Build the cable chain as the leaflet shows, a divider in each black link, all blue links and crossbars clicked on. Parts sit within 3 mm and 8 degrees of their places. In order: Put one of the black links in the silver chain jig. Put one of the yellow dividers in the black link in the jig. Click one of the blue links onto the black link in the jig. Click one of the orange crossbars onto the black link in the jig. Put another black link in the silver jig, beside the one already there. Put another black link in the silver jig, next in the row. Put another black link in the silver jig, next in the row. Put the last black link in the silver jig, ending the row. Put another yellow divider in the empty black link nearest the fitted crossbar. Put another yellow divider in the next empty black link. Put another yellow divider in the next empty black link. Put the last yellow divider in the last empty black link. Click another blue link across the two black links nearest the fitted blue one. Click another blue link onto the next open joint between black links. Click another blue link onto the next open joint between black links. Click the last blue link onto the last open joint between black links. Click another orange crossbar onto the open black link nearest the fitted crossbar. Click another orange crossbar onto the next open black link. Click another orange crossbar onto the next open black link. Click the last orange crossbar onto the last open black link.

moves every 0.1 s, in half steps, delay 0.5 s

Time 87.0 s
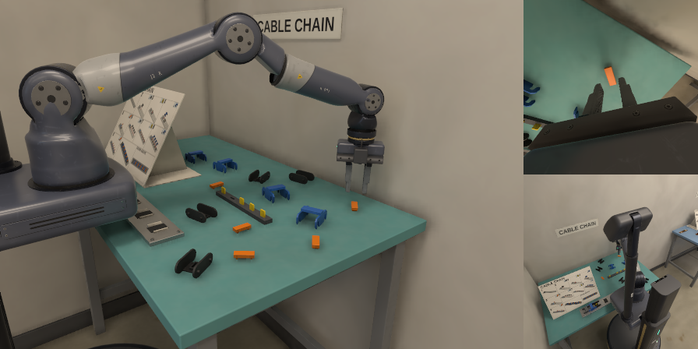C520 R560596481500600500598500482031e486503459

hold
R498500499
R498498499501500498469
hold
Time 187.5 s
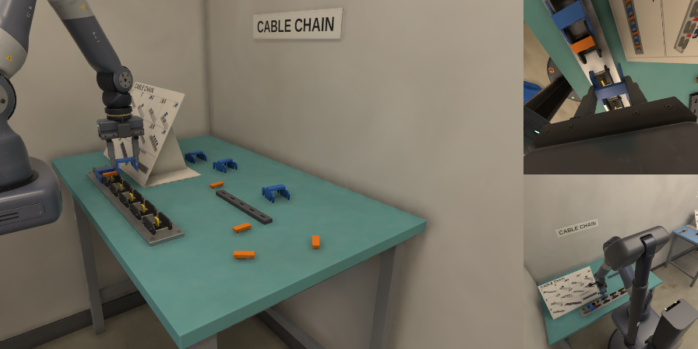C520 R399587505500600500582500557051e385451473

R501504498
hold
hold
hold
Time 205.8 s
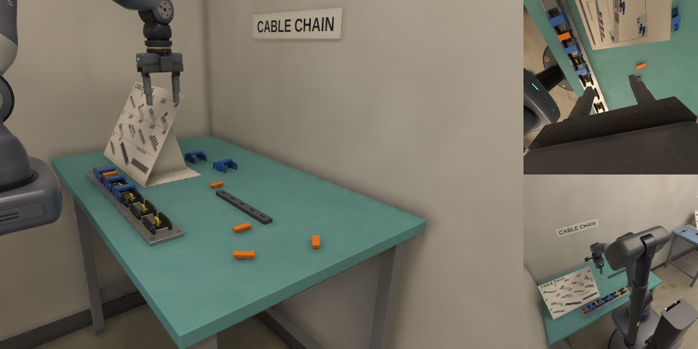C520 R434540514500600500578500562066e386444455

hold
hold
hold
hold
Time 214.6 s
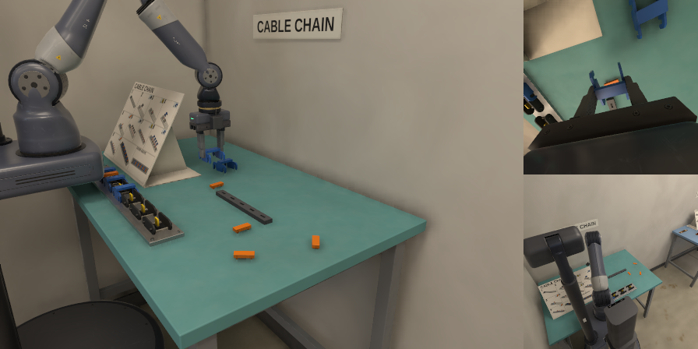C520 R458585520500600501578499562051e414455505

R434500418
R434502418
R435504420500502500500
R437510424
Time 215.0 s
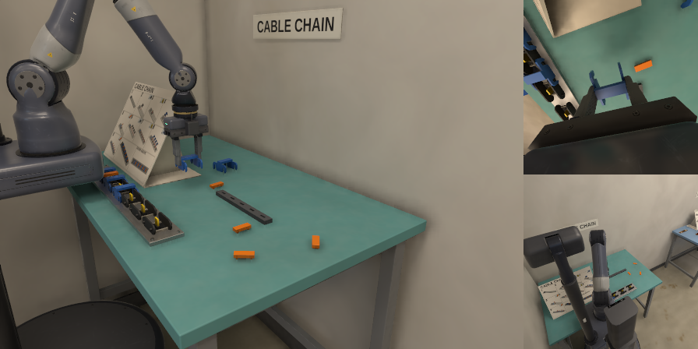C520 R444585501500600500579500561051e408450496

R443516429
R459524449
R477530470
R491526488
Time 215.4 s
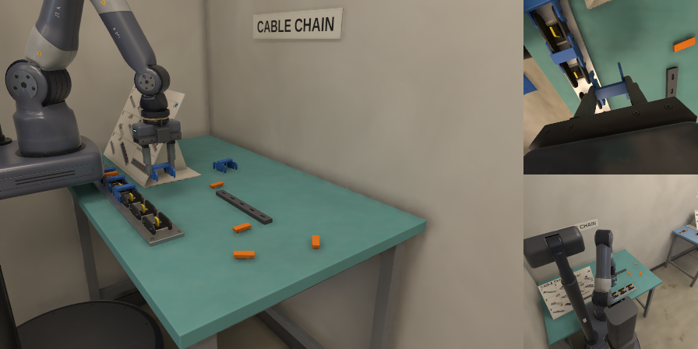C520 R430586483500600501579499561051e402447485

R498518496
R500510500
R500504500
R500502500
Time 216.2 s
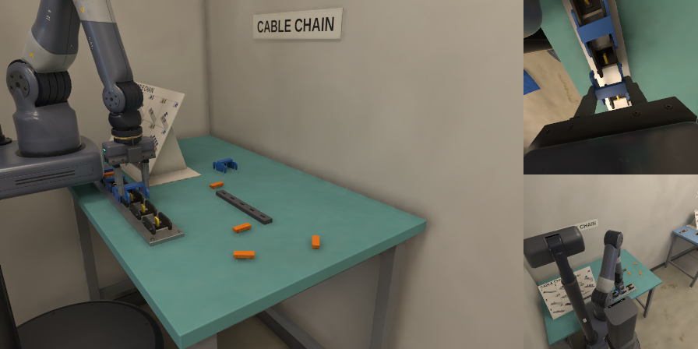C520 R420593471500600500579500561051e407451475

hold
hold
R502500501
hold
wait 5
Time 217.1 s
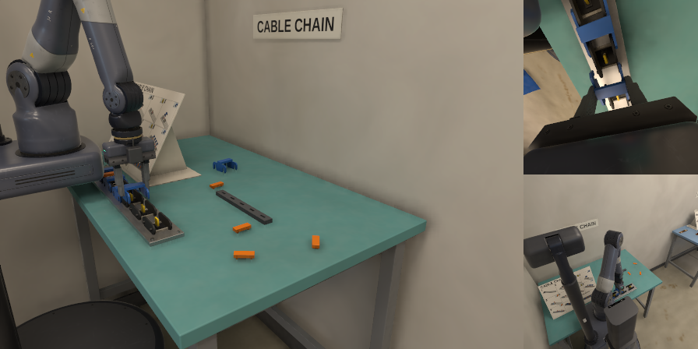C520 R421594471500600500579500561051e407451475

R500504500
R502510501
R502518501
R502524501
R500526500
R500524500
R500520500
R500514500
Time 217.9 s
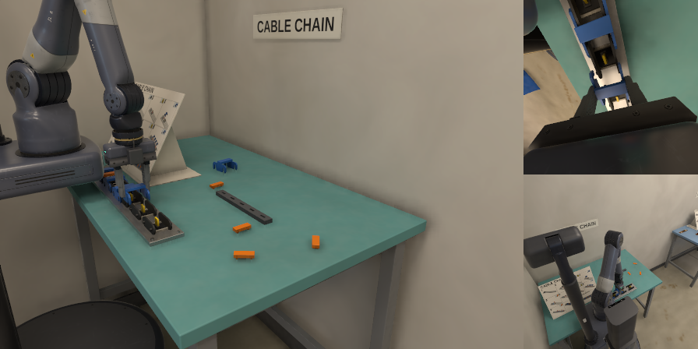C520 R421595471500600500579500561051e410453474

R499516502
R499522502
hold
hold
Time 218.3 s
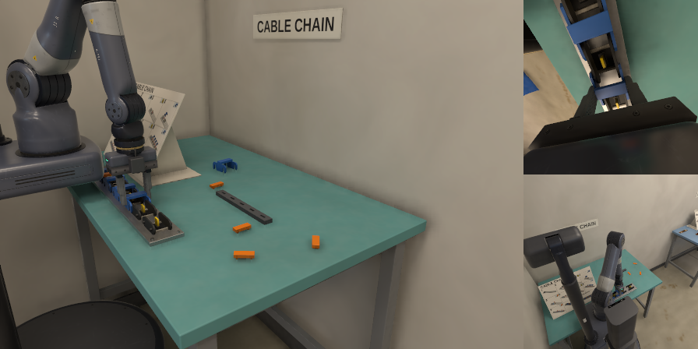C520 R421601471500600500579500561051e416458472

R497512500
R497504500
R497498500
R497492500
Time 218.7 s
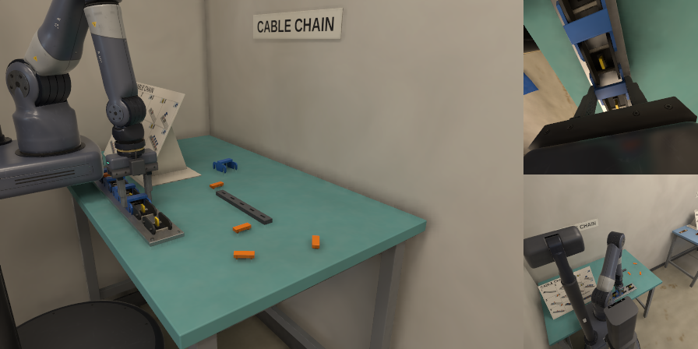C520 R421601471500600500579500561051e416458472

hold
hold
R497494500
R497498500500500500515
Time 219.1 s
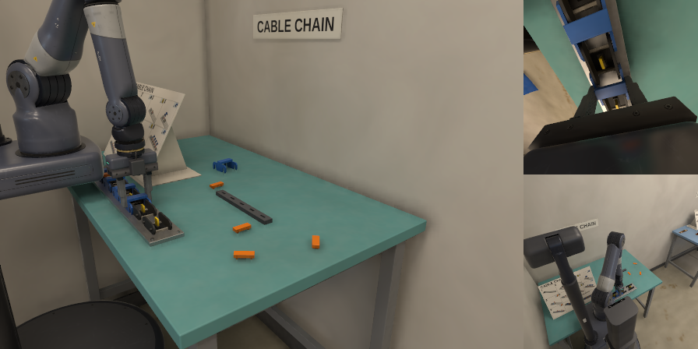C520 R421601471500600500579500561051e416458472

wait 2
R500500500
hold
R500492500
R500484500
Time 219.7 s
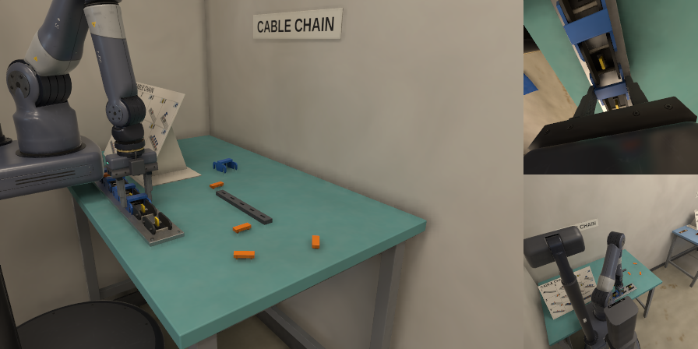C520 R421601471500600500579500561061e416458472

R500474500
R502466501
R510460513
R523462530
R543472550500498500500
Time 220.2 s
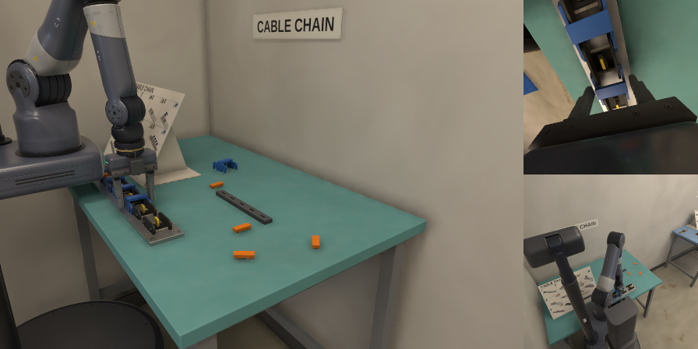C520 R421599471500600500579500561066e414456473

R559482568500496500500
R566492578
R567498581502496501500
R568498582
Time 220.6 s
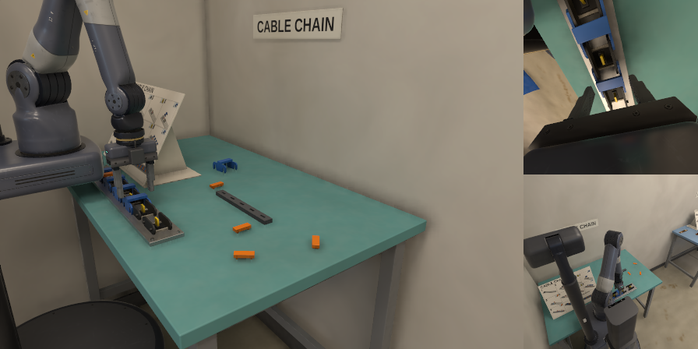C520 R423592473500600500579500561066e406450478

R568498582501496498500
R564500581501496498500
R566500585
R562500584502496501500
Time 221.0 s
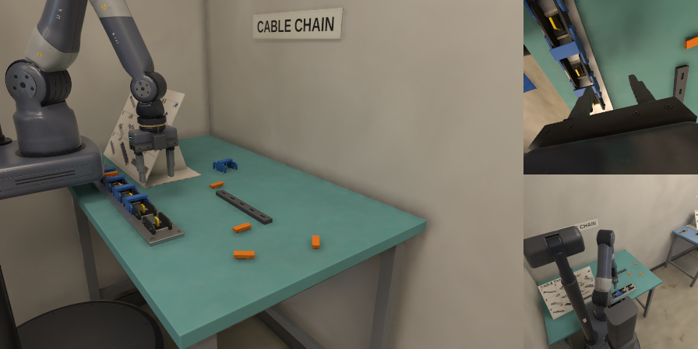C520 R435589488500600500578500562066e409450490

R559498588
R549498590501496498500
R542498597501496498500
R531500599501496498500
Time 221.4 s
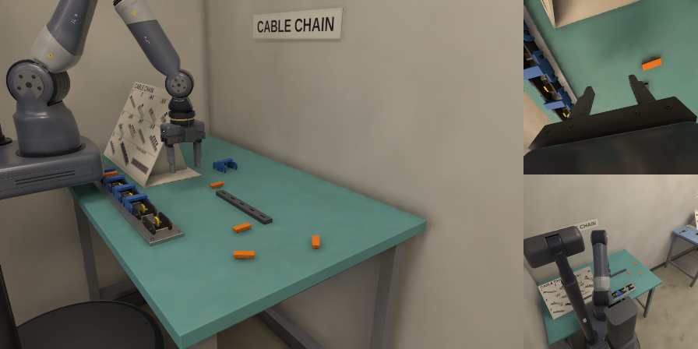C520 R452589509500600500576500565066e414455501

R522502600
R516504598501496498500
R513508592
R508516569502498501500
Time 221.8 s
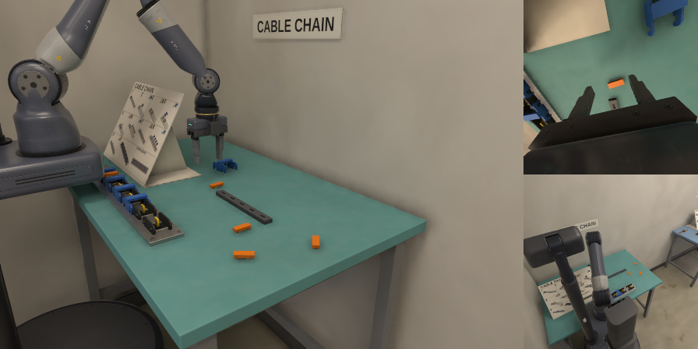C520 R462589527500600500574501567066e418460512

R505524544502498501500
R503522520
R499516504
R498510499
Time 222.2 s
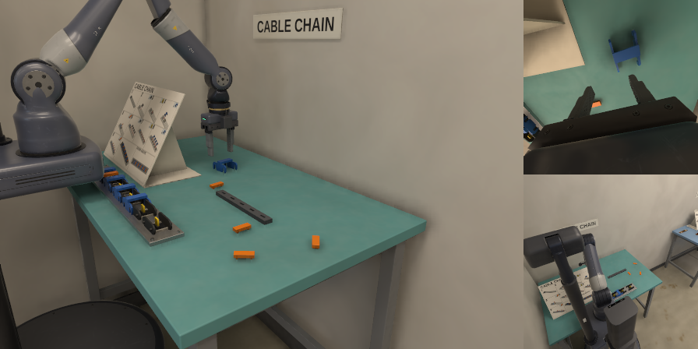C520 R467590549500600500572500569066e419466524

R498504499
hold
hold
hold
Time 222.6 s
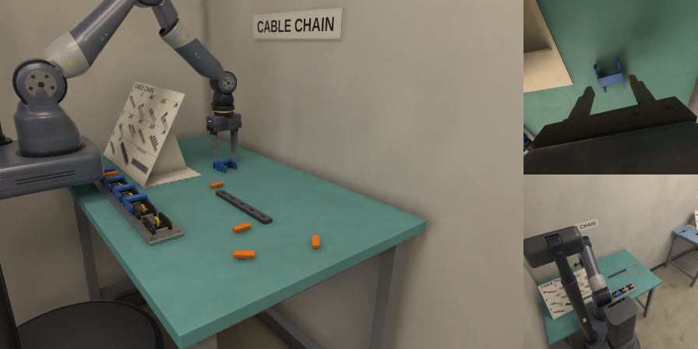C520 R468594558500600500572500570066e422471528

hold
hold
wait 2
R500498497
hold
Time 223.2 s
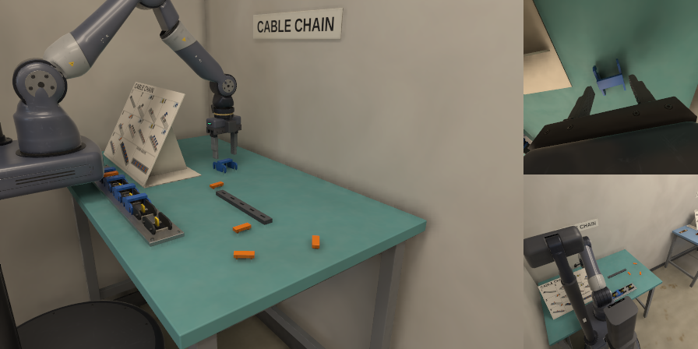C520 R468595558500600500572500570066e422471528

hold
hold
R497512498
R497526498
R500534497
R500534497
R498522499
R500510500
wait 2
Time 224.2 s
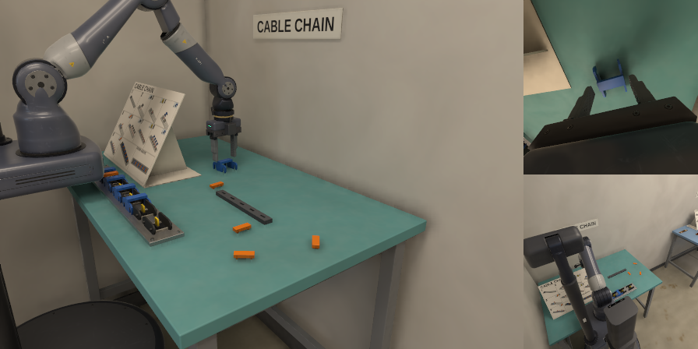C520 R467599558500600500572500570066e424474529

R498498499500498500460
R498498499500498500460
R498498499500500500460
R498498499500502500460
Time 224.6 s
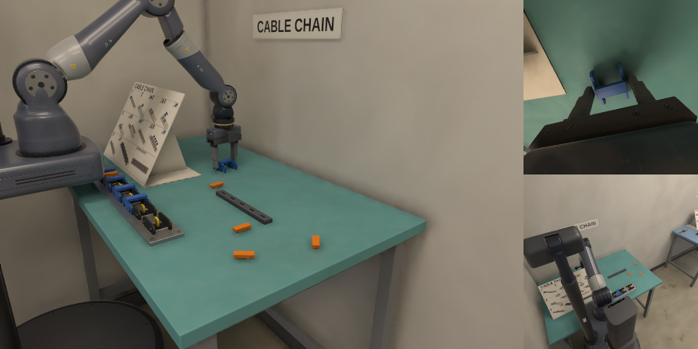C520 R467604558500600500572500570066e425476530

R498498499500500500490
R500488497501500498490
R500474497501500498490
R498460499
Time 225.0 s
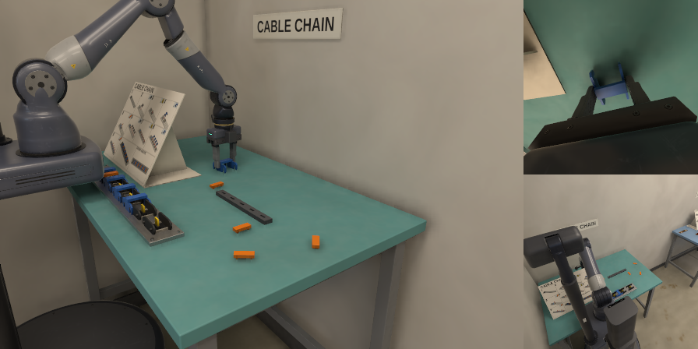C520 R467604558500600500571500570051e425476530

R498448496
R496440482
R495440464499502502500
R494454432499506502500
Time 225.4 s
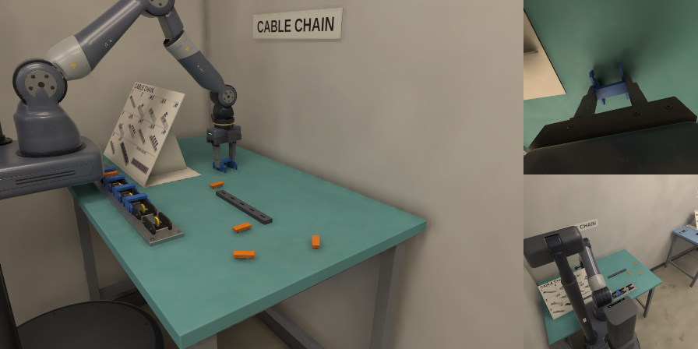C520 R467602557500600500571500570051e424475529

R491472406500506500500
R489488399500506500500
R487496405500506500500
R479500421500506500500
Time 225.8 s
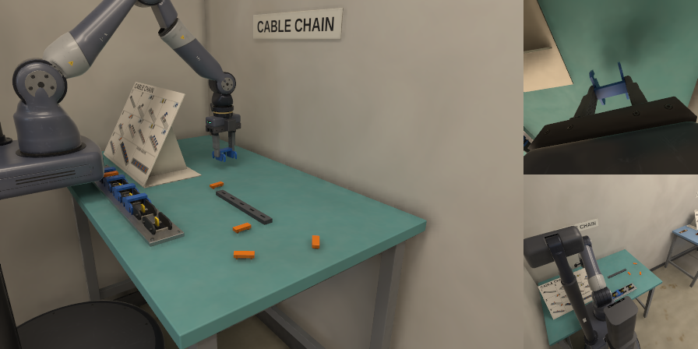C520 R467589554500600500572500570051e419466524

R468500436
R449500439498504499500
R431500432497506500500
R428500436499506502500
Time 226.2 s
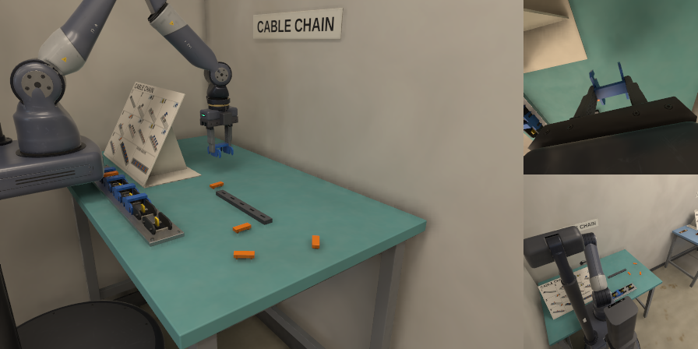C520 R465585533500600501575499566051e417459513

R436500442500506500500
R454500458500504500500
R471500475
R486500489
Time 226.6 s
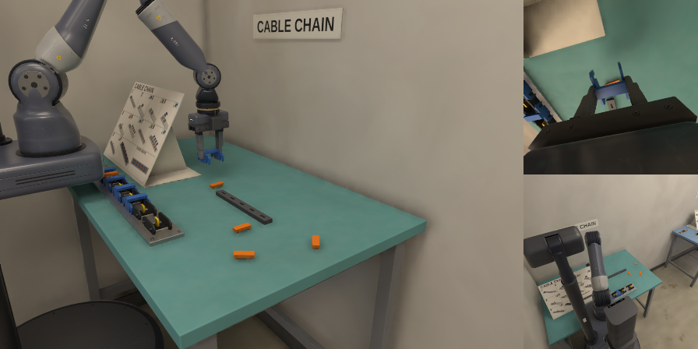C520 R455586518500600500577500563051e412454505

hold
R500500500500502500500
R500500500
hold
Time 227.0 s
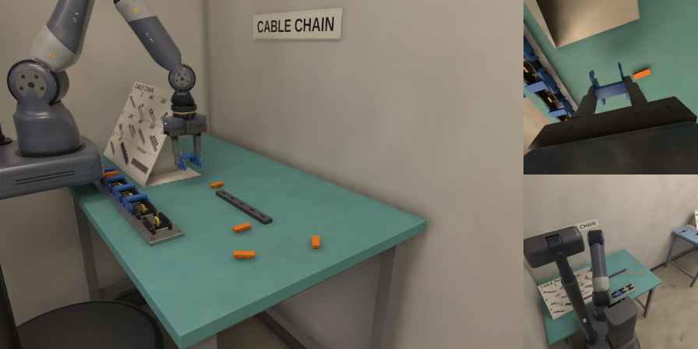C520 R445586509500600500579500561051e408451500

hold
B497494500
B491485500
B484474500
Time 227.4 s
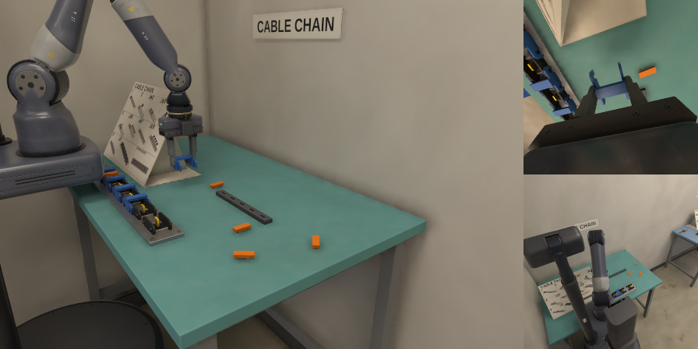C520 R444586509500600500580500560051e408451500

B479465499
B475458499
B471452499
B468447499
B467445499
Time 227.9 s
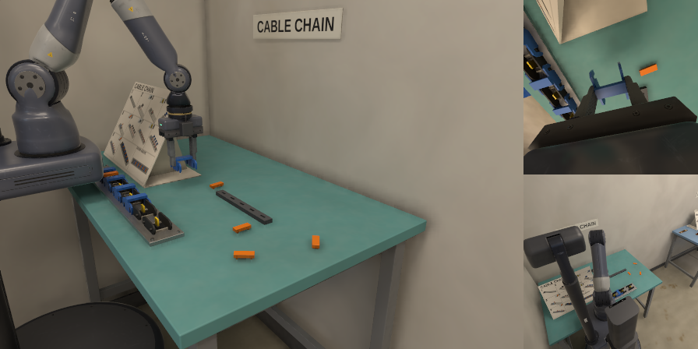C520 R444586504500600500580500560051e409451493

B468446499
B469449499
B472454499
B476460499
